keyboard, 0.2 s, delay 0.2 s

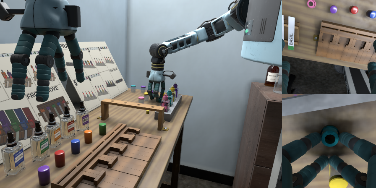R 83 281 969, 0 100 0, -46 0 -89, 22, tips 18 -18 131, 19 21 131, -19 7 131, -19 -8 131. L -146 82 350, 0 100 0, 13 0 99, 112, tips 19 66 131, 19 -66 131, -19 -66 131, -19 66 131. Base. Camera 301, 1 27 96, 100 -4 0

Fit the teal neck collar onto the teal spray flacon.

R> x18 thumb 0 -3 1 index 0 5 1 middle 0 2 2 ring 0 -2 2
